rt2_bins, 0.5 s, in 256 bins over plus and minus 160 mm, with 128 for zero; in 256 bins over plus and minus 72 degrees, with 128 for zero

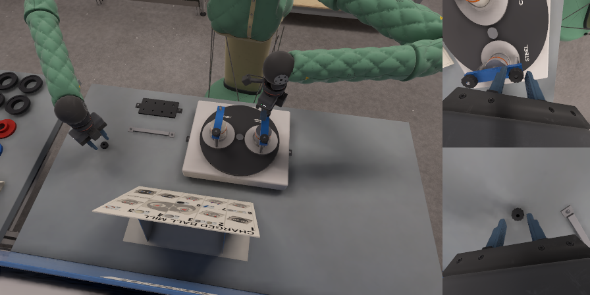R 824 -372 47, 0 0 -100, -93 37 0, 44. L 607 208 181, 0 0 -100, -96 27 0, 39. Base. Camera 1129 196 903, -43 -12 -89, -28 96 0

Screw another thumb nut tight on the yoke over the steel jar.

0 128 128 128 128 128 128 154 128 128 128 128 128 232 166 128 128 128
